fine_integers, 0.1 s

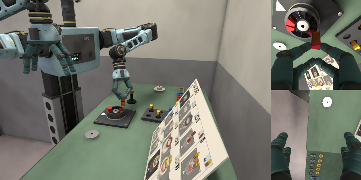R 341 -305 320, 0 0 -100, 88 47 0, 112, tips 19 -66 131, 19 66 131, -19 66 131, -19 -66 131. L 372 22 123, 32 -24 -92, 60 80 1, 13, tips 18 14 130, 19 -15 131, -19 -6 127, -19 6 127. Base. Camera 867 -594 451, -53 77 -35, 82 57 0
34127,-30475,32049,16167,26934,-3,11170,1858,-6589,13114,1857,6577,13118,-1857,6579,13118,-1857,-6577,13119,37183,2241,12289,8733,25983,-1758,1306,1808,1408,13036,1857,-1518,13082,-1857,-558,12706,-1857,556,12716,0,0,0

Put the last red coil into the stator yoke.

34126,-30459,32057,16161,26925,-10,11170,1858,-6583,13116,1857,6567,13123,-1857,6567,13122,-1857,-6567,13123,36544,1683,11792,9193,25878,-1917,0,1812,-84,12409,1857,869,11977,-1857,631,12098,-1857,-637,12108,6,0,-2
